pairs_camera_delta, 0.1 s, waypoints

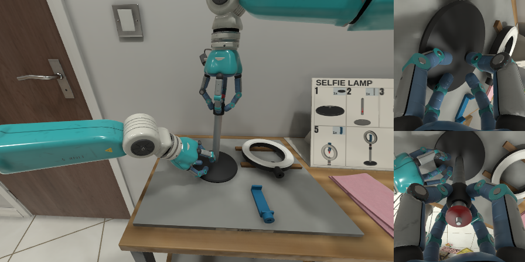R 59 -64 359, 0 88 47, 95 15 -27, 23, tips 0 -20 123, 20 0 122, 0 16 122, -17 0 124. L 24 92 422, 63 39 67, 2 -87 49, 28, tips 0 21 123, 21 0 123, 0 -21 123, -21 0 123. Base. Head 3 29. Camera 332, 0 -88 -48

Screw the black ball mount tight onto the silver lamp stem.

R: position x=-2 y=-1 z=+2 rotation rx=+0.0 ry=-0.5 rz=+0.0 grip=-14 thumb thumb_x=+0 thumb_y=+4 thumb_z=-2 index index_x=-5 index_y=-1 index_z=-2 middle middle_x=-1 middle_y=-4 middle_z=-2 ring ring_x=+6 ring_y=-1 ring_z=-3 | L: position x=-2 y=+8 z=+3 rotation rx=+0.1 ry=-0.1 rz=+1.1 grip=+11 thumb thumb_x=+0 thumb_y=+0 thumb_z=+0 index index_x=+4 index_y=+0 index_z=+2 middle middle_x=+0 middle_y=-10 middle_z=+3 ring ring_x=+0 ring_y=+0 ring_z=+0 | base forward=+1 left=+0 turn_left=+0.0 | head pan=-0.1 tilt=+0.0
